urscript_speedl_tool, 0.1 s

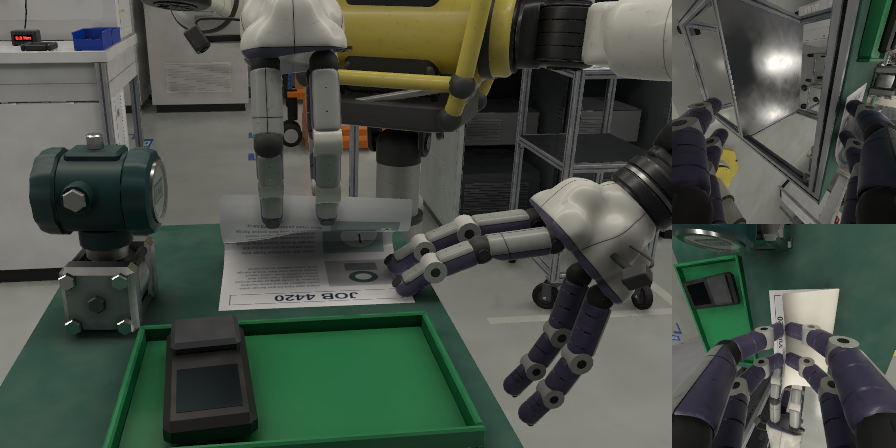R -40 243 716, 4 96 -28, -8 28 96, 0, tips 29 -9 236, 29 14 237, -29 11 236, -29 -11 235. L 160 408 720, -74 67 -6, -66 -75 -5, 202, tips 29 117 235, 29 -117 235, -29 -117 235, -29 117 235. Camera 1309, 0 35 94, 100 0 0

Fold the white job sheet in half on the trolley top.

speedl(in_tool([0.001, -0.023, 0.087, 0.05, 0.02, 0.02]), a=5) # right
rq_move(255) # right
set_thumb([0.000, 0.000, 0.000]) # right
set_index([0.000, 0.000, 0.000]) # right
set_middle([0.000, 0.000, 0.000]) # right
set_ring([0.000, 0.000, 0.000]) # right
speedl(in_tool([0.000, -0.001, -0.001, 0.00, 0.00, 0.00]), a=5) # left
rq_move(0) # left
set_thumb([0.000, 0.000, 0.000]) # left
set_index([0.000, 0.000, 0.000]) # left
set_middle([0.000, 0.000, 0.000]) # left
set_ring([0.000, 0.000, 0.000]) # left
